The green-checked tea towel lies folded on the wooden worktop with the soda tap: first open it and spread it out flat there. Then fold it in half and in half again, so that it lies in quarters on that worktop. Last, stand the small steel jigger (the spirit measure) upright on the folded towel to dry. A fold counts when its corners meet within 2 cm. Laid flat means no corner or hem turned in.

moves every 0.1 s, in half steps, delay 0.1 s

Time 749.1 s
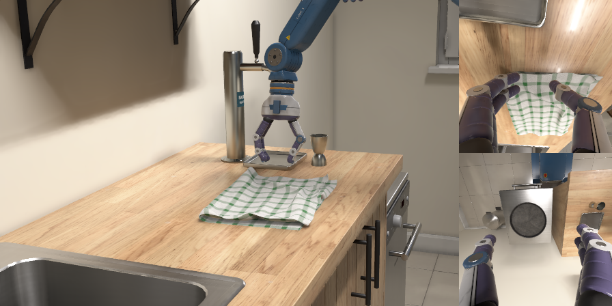C513 R593499740500600499458499409126t500425646i512574647m488574647e672431703 L525590625492598482594502465052t500534646i512465647m488465646e583469611

L558494464516462498500
L558494464513460499500
L559494463513460499500
L559494463512462496500
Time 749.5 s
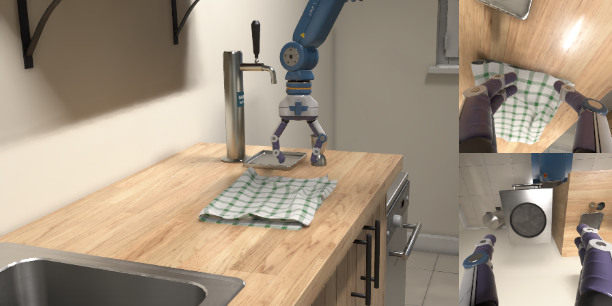C513 R593499740500600499458499409126t500425646i512574647m488574647e672431703 L537589619497600491600503491059t500539646i512462646m488462646e584463601

L552496463511466498500
L543496469508474498500
L527496477504484498500
hold
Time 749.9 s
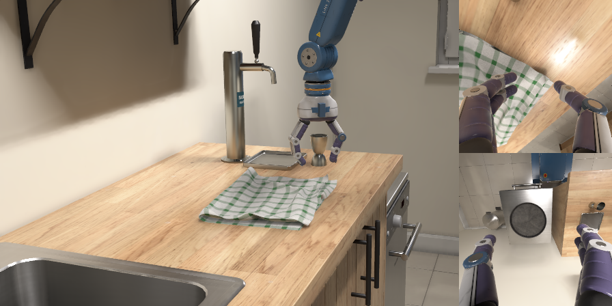C513 R593499740500600499458499409126t500425646i512574647m488574647e672431703 L547589613499600500599501515059t500539646i512462646m488462646e585459588

hold
hold
L506506492499496502500t500495500i500505500m500505500
L506512487499490502500
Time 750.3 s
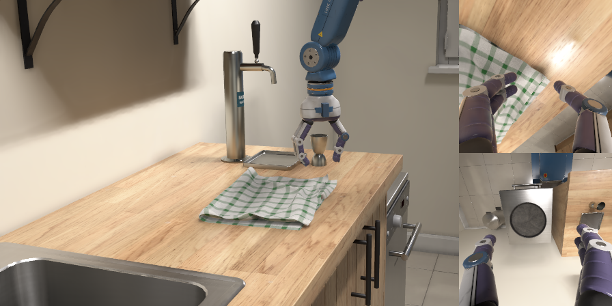C513 R593499740500600499458499409126t500425646i512574647m488574647e672431703 L548588613500600500598500518059t500539646i512462646m488462646e585459586

L506518487499488502500t500495500i500505500
L503518488499490502500t500495500i500505500m500505500
L505520489499492502500t500497499i500502500m500502500
L504520491t500490498i500507499m500507499
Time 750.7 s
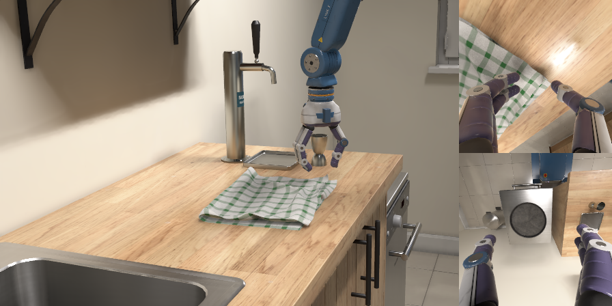C513 R593499740500600499458499409126t500425646i512574647m488574647e672431703 L548592612499600500597501524049t500533646i512468647m488467646e584461587

L506518492t500497500i500502500m500502500
L507516490t500492499i500507499m500506499
L507514490t500504501i500499501m500499501
L507512490
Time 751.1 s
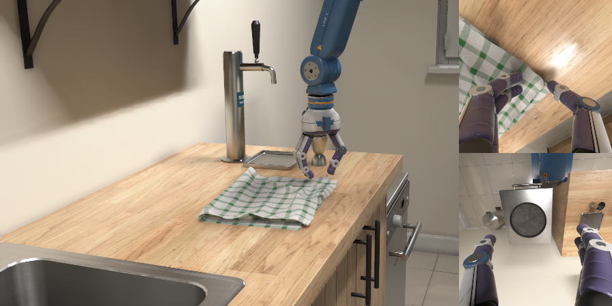C513 R593499740500600499458499409126t500425646i512574647m488574647e672431703 L548596612499600500597501526038t500527645i512472646m488472646e582464588

L506506492t500505501
Lm500499500
Li500499500
hold
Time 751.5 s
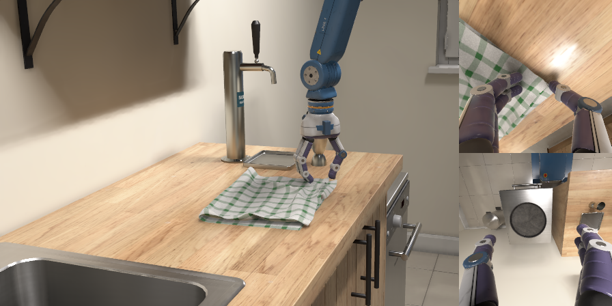C513 R593499740500600499458499409126t500425646i512574647m488574647e672431703 L547599612499600500597501526043t500530646i512471647m488471647e581466589

hold
L508496488497500505500
L509496490495500511500
L512496489494500516500
L514496490493498517500
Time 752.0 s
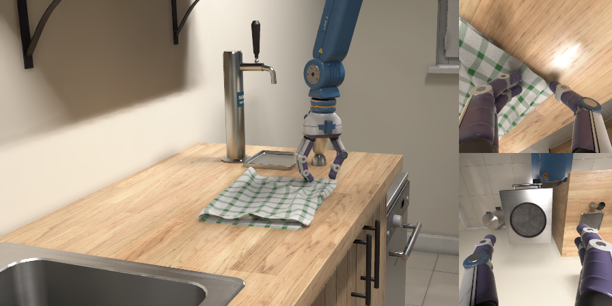C513 R593499740500600499458499409126t500425646i512574647m488574647e672431703 L548598612494600499596506526043t500530646i512470647m488471647e581465590

L517496490494498516500
L516500491495500514500
L514502490
hold
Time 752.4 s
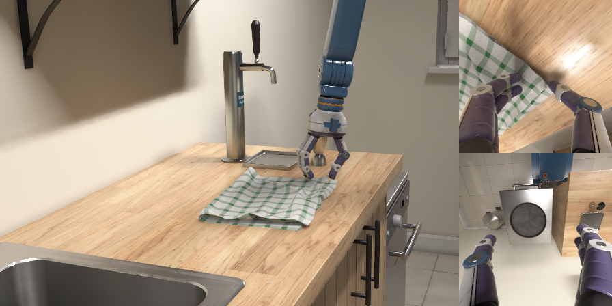C513 R593499740500600499458499409126t500425646i512574647m488574647e672431703 L548597612484599495595516525043t500530646i512470647m488471647e583463593

hold
hold
hold
L516504491
hold
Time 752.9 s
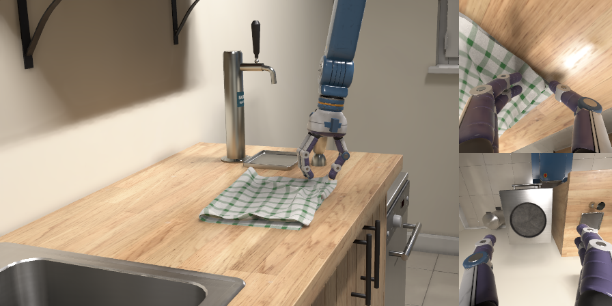C513 R593499740500600499458499409126t500425646i512574647m488574647e672431703 L548597612484599496595516526043t500530646i512470647m488471647e583463594

hold
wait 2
L514504486
hold
L513506485
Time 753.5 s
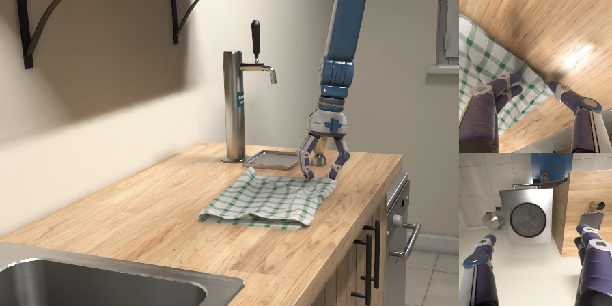C513 R593499740500600499458499409126t500425646i512574647m488574647e672431703 L548598612484599496595516526043t500530646i512470647m488471647e583463594

L510506485500500500500
L507504486501500498500
L505502486501500496500
L505502486
